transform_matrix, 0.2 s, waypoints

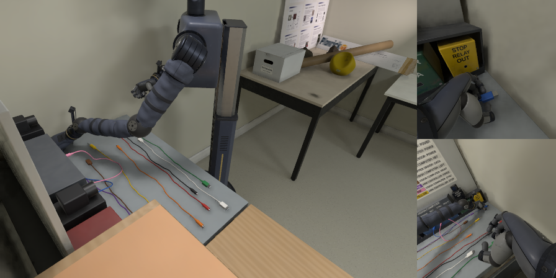R 319 -84 161, 0 87 -50, 100 1 0, 13, tips 17 27 107, 17 67 108, 6 43 74, -10 40 66, -21 39 59. L 683 112 -2, 26 -48 -84, -88 -48 0, 14, tips 17 -27 107, 17 -67 108, 6 -43 74, -10 -40 66, -21 -39 60. Base. Camera 58 1108 786, -7 -80 -59, -100 4 6
right matrix: -0.004 1.000 -0.003 0.319 0.501 0.005 0.865 -0.084 0.865 0.002 -0.501 0.161; gripper: 0.013; thumb: 0.017 0.027 0.107; index: 0.017 0.067 0.108; middle: 0.006 0.043 0.074; ring: -0.010 0.040 0.066; little: -0.021 0.039 0.059
left matrix: 0.404 -0.878 0.259 0.683 -0.734 -0.479 -0.481 0.112 0.546 0.004 -0.838 -0.002; gripper: 0.014; thumb: 0.017 -0.027 0.107; index: 0.017 -0.067 0.108; middle: 0.006 -0.043 0.074; ring: -0.010 -0.040 0.066; little: -0.021 -0.039 0.060
base: 0.000 0.000 0.000

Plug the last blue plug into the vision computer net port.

right matrix: -0.001 1.000 -0.002 0.320 0.503 0.002 0.864 -0.085 0.864 0.000 -0.503 0.162; index: 0.018 0.068 0.108; middle: 0.006 0.044 0.074
left matrix: 0.414 -0.872 0.262 0.683 -0.729 -0.490 -0.478 0.112 0.545 0.007 -0.838 -0.002; middle: 0.006 -0.044 0.074; ring: -0.011 -0.040 0.066
